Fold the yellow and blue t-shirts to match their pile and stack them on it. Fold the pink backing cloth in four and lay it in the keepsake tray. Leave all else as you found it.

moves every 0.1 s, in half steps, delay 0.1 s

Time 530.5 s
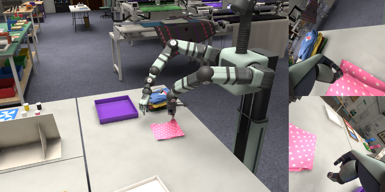C526 R498697599501600500453501412015t513520604i513559605m506537562r492534555e548605661 L542709596499598480495480402000t512465603i515458604m505462552r492464547e577612540

L511518512496504501500
L512520510
L510520509498502499500
L508518507496502501500
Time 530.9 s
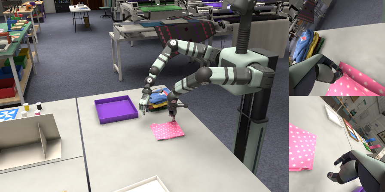C526 R498697599501600500453501412015t513520604i513559605m506537562r492534555e548605661 L544713599498597477493477403000t512465603i515458604m505462552r492464547e576615545

L506510502
hold
L502498499
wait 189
L504500501
L505502506
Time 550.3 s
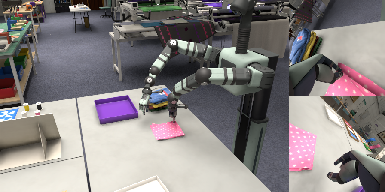C526 R498697599501600500453501412015t513520604i513559605m506537562r492534555e548605661 L545715599498597475492475403000t512465603i515458604m505462552r492464547e576617547

L504502507
L504502507
L506502508
L506502506
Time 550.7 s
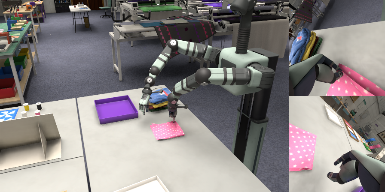C526 R498697599501600500453501412015t513520604i513559605m506537562r492534555e548605661 L545716601498597475492475403000t512465603i515458604m505462552r492464547e576618548

L503500503
hold
hold
hold
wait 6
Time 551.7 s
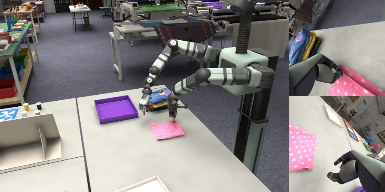C526 R498697599501600500453501412015t513520604i513559605m506537562r492534555e548605661 L545716602498597475492475403000t512465603i515458604m505462552r492464547e577618549

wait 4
L504498499t501494498i500506498m500500501r500501501
Lt501498500i500501500m500502503r500501504
L504498501t501506501i499493501m500502506r500501506
L503498503t501506501i499493501m500500508r500500506
L503498505t501506501i498493501m500499506r500501505
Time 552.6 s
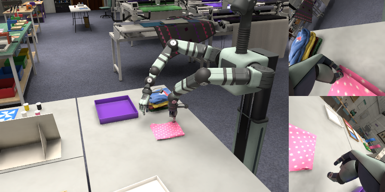C526 R498697599501600500453501412015t513520604i513559605m506537562r492534555e548605661 L545716602498597475492475403000t512468604i514454605m505464557r492465551e576618549

L503500505t500507500i498493500
L504500507504498499500i499495500m500500502r500501502
L503498509506496500500t500504500
L504496514508494500500
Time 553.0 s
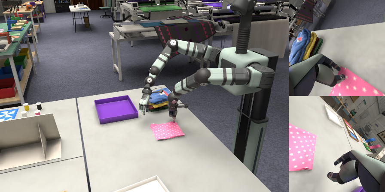C526 R498697599501600500453500412015t513520604i513559605m506537562r492534555e548605661 L546716604499597477493477403007t512475604i513447605m505463562r492466555e577619550

L505496518509494499500i500499500
L503498518511494499500e497522491
L502500513510494501500
L503496505510490501500
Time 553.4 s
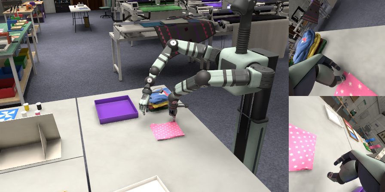C526 R498697599501600500453500412015t513520604i513559605m506537562r492534555e548605661 L546716608500599484497484401009t512476604i513446605m505463563r492466556e576621548

L501488498510484501500
L500478494512482502500
L499468491514482502500
L495460488512480502500
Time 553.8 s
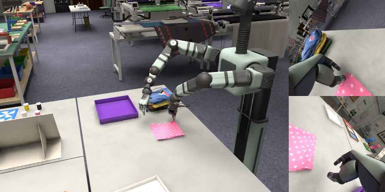C526 R498697599501600500453501412015t513520604i513559605m506537562r492534555e548605661 L545713608500600492509492401009t512476604i513446605m505463563r492466556e576621542

L493454483512480502500
L494464486510486501500
L499484491504494499500
L502496499
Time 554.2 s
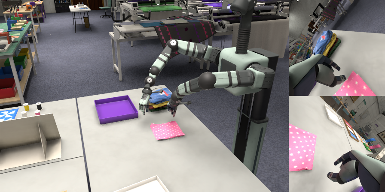C526 R498697599501600500453501412015t513520604i513559605m506537562r492534555e548605661 L544705606500600500521500402009t512476604i513446605m505463563r492466556e577617532

hold
hold
hold
hold
L503500497
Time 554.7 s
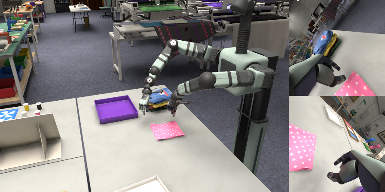C526 R498697599501600500453501412015t513520604i513559605m506537562r492534555e548605661 L544705606500600500521500402009t512476604i513446605m505463563r492466556e577617532

L503500497
hold
hold
R503498497501504502500t500499500 L496490474500486500500t500501500i500499500
R506498494501508502500i500501500 L487480448500472500500t500502500i500498500
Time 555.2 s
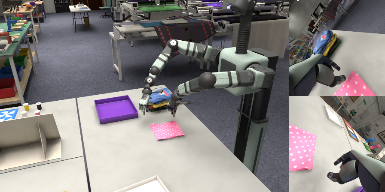C526 R498697599501600500453501412015t513520604i513559605m506537562r492534555e548605661 L544706605500600500521500402009t512476604i513446605m505463563r492466556e577617532

R509498490500510500500t500498500 L483476438500468500500i500497500
R509500492500510500500 L485478441500468500500i500498500
R508500494500510500500i500501500 L483482445500468500500t501502500i500498500e516492455
R507500496500510500500t500499500 L482484449500468500500e515498459
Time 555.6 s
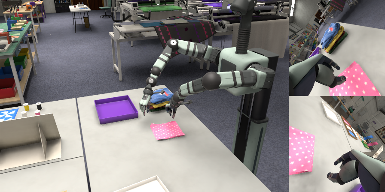C526 R499697597500600500447500415017t512519604i513560606m506537562r492534555e548604660 L540701593501600500542500409012t512478604i513443605m505463563r492466556e580613522

R509500497500510500500t500499500 L480484448499468502500t500502500i499498500
R510502495500510500500t500499500i499501500 L480486450499468502500i500498500
R512504493500510500500t500499500 L481492452500470500500t500502500i500497500
R513502491500510500500t500499500i500501500 L480494456500470500500i500498500
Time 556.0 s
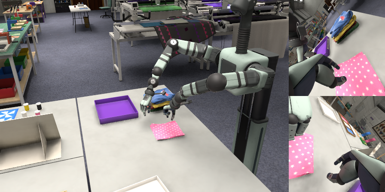C526 R500698597501600500440501420018t512518604i513560606m506537562r492534555e548604660 L536698582500600500563500423015t513480604i513441605m505463563r492466556e583612514

R512500493500510500500t500499500i500501500 L481498461500468500500t500502500i500498500
R514502496500510500500 L480500464500468500500t500502500
R514502496500512500500t500499500i500501500 L479500466500470500500i500499500
R518504497500512500500 L480502464500470500500t500502500i500499500
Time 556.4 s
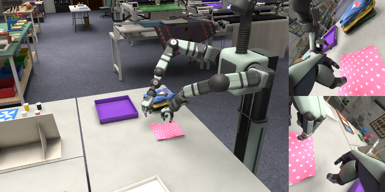C526 R503699595501600500434501425019t512517604i512562606m506537562r492534555e548604659 L531698573500600500580500440018t513482604i513439605m505463563r492466556e585611510

R520506496500510500500t500499500i500501500 L481504467500470500500
R521506494500510500500 L480506471499470502500t500502500i500499500
R521506494500512500500t500499500i500501500 L478506475499470502500t500501500i500499500
R522506496499512502500 L478508475498470499500t500501500i500498500e496518507
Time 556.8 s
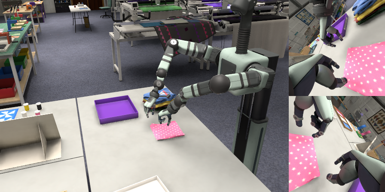C526 R506700594501600500428501430021t512517604i512563606m506537562r492534555e548604659 L526699566500600501591500459020t512484604i513438605m505463563r492466556e585612510

R524506497499510502500t501499500 L478510477500470500500t500501500i500499500e493520510
R523506499502510501500e499508498 L479512481500472500500e491518514
R517502499 L487508488499484502500e492512512
hold
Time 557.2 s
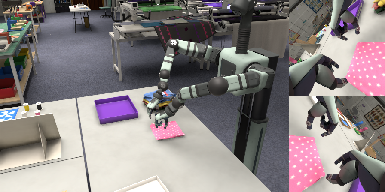C526 R511702594500600500423500437022t513516604i513563606m506537562r492534555e548605658 L521701561500600500598500481022t512485604i513437605m505463563r492466556e584616512

hold
L504498499500500500500
R501500498t500499500i500501500 L502500499
R499512496 L496510499
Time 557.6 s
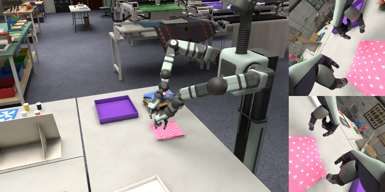C526 R512702594500600500422500437022t513516604i513563606m506537562r492534555e548605658 L520702561500600500599500483022t512485604i513437605m505463563r492466556e584616512

R496524493 L492522500
R495528490t500499500i500501500 L490528499
R495528490t500499500 L492528500
R497528495t500498500i500501500 L496526501
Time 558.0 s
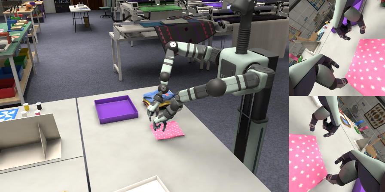C526 R510706592500600500422501437023t513515604i512564606m506537562r492534555e547608656 L518706560500600500599500483022t512485604i513437605m505463563r492466556e583619514

R501528498i500501500 L499522498
R500526500 L502524499
R502522501 L504524499
R502520501 L502522501
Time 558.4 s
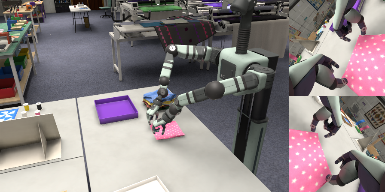C526 R510712592500600500422501437025t513513604i512565606m506537562r492534555e546613653 L517712560500600500599500483022t512485604i513437605m505463563r492466556e582623515

R502520499 L502520499
R502516499 L502516499
R502512499 L502512501
R504510501 L502510501
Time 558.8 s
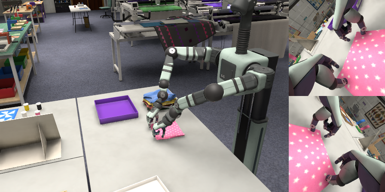C526 R509717592500600500422501437025t513513604i512565606m506537562r492534555e546616652 L517717560500600500599500483022t512485604i513437605m505463563r492466556e582626516

R504510501 L502508499
R502508501 L502506499
R500506500 L504506501
hold
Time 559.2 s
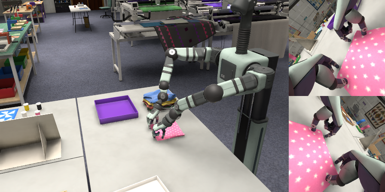C526 R510719592500600500422500437025t513513604i512565606m506537562r492534555e546618651 L517718560500600500599500483022t512485604i513437605m505463563r492466556e582627517

L502506499t501500500
hold
hold
Rt500501500
